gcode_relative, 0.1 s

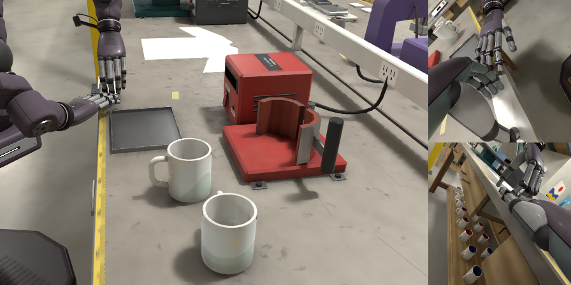R 343 257 824, -8 44 -90, -24 86 44, 27, tips 61 118 83, 27 151 117, 4 169 118, -18 162 111, -41 136 96. L 266 410 895, 0 0 -100, -69 72 0, 69, tips 15 1 140, 22 -84 140, 5 -84 140, -12 -85 136, -28 -88 121. Camera 1119 -381 1366, -45 74 -50, 84 54 3

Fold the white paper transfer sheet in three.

T1 G91 G1 X2.7 Y-10.2 Z5.6 A0.0 B0.0 C0.0 S29.4
T1 M100 (index) -0.2 3.5 -3.5
T2 G91 G1 X0.0 Y0.0 Z0.0 A0.0 B0.0 C0.0 S69.7
